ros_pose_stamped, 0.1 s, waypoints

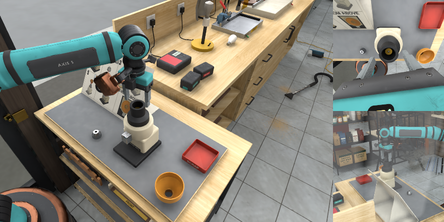R 562 -431 286, 0 0 -100, 3 -100 0, 76. Camera 60 -781 807, 66 30 -69, 45 -89 4
pose: {position: {x: 0.5617, y: -0.4311, z: 0.2859}, orientation: {x: 1.000, y: 0.014, z: -0.001, w: 0.001}}
gripper: {position: 0.0760}

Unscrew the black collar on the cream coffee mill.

pose: {position: {x: 0.5622, y: -0.4318, z: 0.2536}, orientation: {x: 1.000, y: 0.017, z: 0.003, w: 0.000}}
